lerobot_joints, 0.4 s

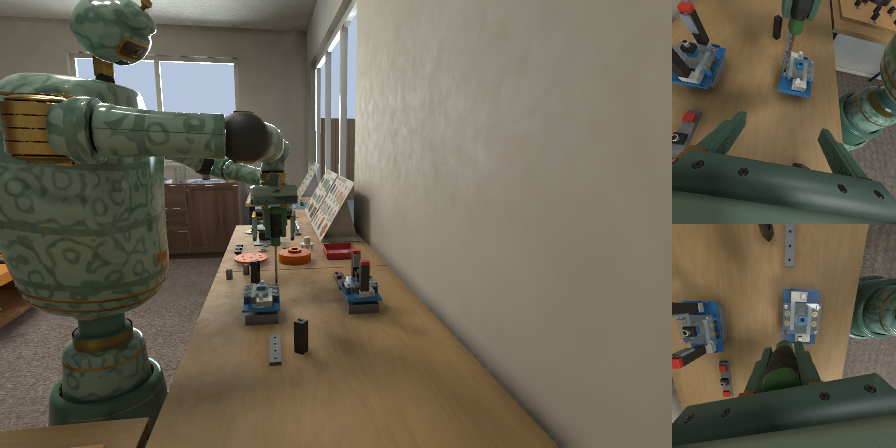R joints 95 -3 -95 86 123 -111 18, 411 66 989, 3 -11 -99, -96 -29 0, 29. L joints 45 71 -56 109 132 -69 -52, 397 242 940, 0 -71 -71, -100 0 0, 100. Torso joints 354. Base. Camera 455 -958 1216, 11 97 -20, 99 -11 1
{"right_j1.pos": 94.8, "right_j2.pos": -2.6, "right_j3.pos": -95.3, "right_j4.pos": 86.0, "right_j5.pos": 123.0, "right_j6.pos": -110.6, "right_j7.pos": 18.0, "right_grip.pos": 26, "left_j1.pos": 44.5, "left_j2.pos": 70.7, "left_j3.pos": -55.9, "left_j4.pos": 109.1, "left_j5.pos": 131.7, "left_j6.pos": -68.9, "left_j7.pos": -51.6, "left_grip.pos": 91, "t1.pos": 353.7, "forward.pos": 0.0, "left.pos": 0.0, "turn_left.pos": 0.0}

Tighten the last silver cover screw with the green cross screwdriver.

{"right_j1.pos": 99.9, "right_j2.pos": -3.2, "right_j3.pos": -101.4, "right_j4.pos": 83.3, "right_j5.pos": 129.1, "right_j6.pos": -102.1, "right_j7.pos": 50.7, "right_grip.pos": 0, "left_j1.pos": 44.5, "left_j2.pos": 70.7, "left_j3.pos": -55.9, "left_j4.pos": 109.1, "left_j5.pos": 131.7, "left_j6.pos": -68.9, "left_j7.pos": -51.6, "left_grip.pos": 91, "t1.pos": 353.6, "forward.pos": 0.1, "left.pos": 0.0, "turn_left.pos": 0.0}
